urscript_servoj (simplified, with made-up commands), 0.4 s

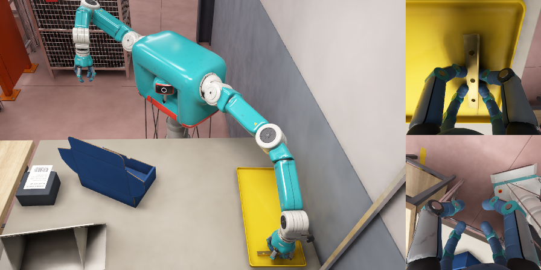R joints 40 102 -23 142 103 -85 -62, 296 -355 173, 13 0 -99, -49 87 -7, 39, tips 0 -26 123, 27 0 123, 0 26 123, -26 0 123. L joints 33 93 -67 41 -57 71 42, 272 807 16, 1 -1 -100, -1 100 -1, 23, tips 0 17 122, 21 0 123, 0 -20 123, -17 0 122. Torso joints 441. Base. Camera 858 901 1061, -55 -46 -70, -69 72 7
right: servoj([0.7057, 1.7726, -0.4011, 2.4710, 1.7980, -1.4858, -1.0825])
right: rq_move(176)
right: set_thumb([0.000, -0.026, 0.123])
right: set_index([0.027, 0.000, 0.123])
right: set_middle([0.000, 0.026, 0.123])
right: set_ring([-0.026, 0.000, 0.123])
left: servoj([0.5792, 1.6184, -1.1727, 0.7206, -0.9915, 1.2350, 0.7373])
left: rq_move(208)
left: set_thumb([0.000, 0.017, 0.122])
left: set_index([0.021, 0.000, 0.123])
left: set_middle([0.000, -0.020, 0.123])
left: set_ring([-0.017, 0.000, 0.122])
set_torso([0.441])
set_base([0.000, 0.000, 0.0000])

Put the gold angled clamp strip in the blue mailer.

right: servoj([0.7044, 1.7753, -0.4004, 2.4710, 1.7990, -1.4835, -1.0841])
right: set_index([0.026, 0.000, 0.123])
left: servoj([0.5878, 1.6485, -1.1695, 0.7539, -0.9951, 1.2469, 0.7509])
left: rq_move(239)
left: set_thumb([0.000, 0.006, 0.116])
left: set_index([0.001, 0.000, 0.113])
left: set_middle([0.000, 0.001, 0.112])
left: set_ring([0.000, 0.000, 0.114])
